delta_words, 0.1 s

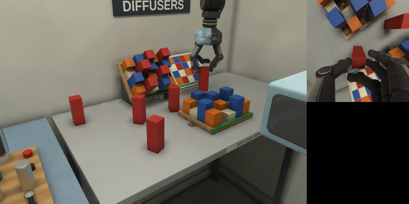R 227 266 998, -2 100 8, -100 -2 2, 34, tips 0 -28 176, 30 37 178, 0 30 179, -30 -17 149. Base. Camera 1286, -1 40 92, 100 2 0

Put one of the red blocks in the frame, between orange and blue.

R left 3 up 22 near 24 tipnear 1 ccw 8 close 15t500512496i500499500m500485496r500500499 B500500500
